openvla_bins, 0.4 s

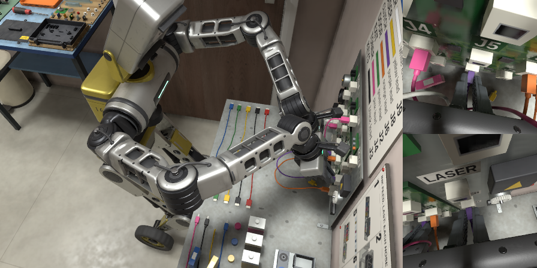R 336 111 864, 60 58 55, -26 79 -55, 10. L 370 50 985, 59 58 57, -25 80 -55, 10. Base. Camera 939, -8 -58 -81

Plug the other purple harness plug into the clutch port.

123 127 129 129 128 128 55 124 127 129 128 128 127 54 128 128 128
